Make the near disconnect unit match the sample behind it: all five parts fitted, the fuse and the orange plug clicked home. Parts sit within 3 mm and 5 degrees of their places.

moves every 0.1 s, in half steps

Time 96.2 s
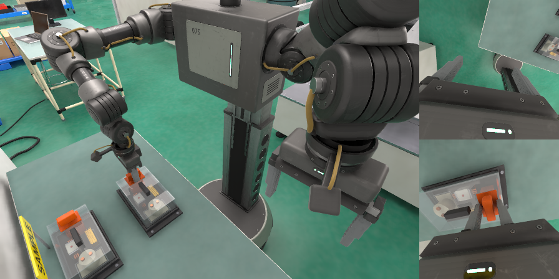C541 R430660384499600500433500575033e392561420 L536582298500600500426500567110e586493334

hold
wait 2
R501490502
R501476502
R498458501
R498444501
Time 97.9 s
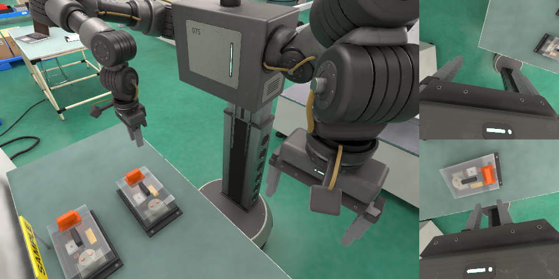C541 R440624390499600499433500575034e395529423 L536582298500600500426500567110e586493334

hold
R503496501
hold
hold
hold
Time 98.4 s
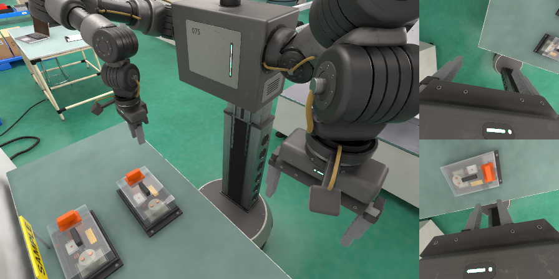C541 R441622391499600499433500575034e396528423 L536582298500600500426500567110e586493334

hold
hold
hold
hold
hold
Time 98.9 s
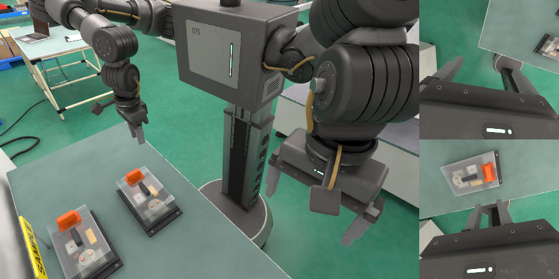C541 R441622391499600499433500575034e396528423 L536582298500600500426500567110e586493334

done
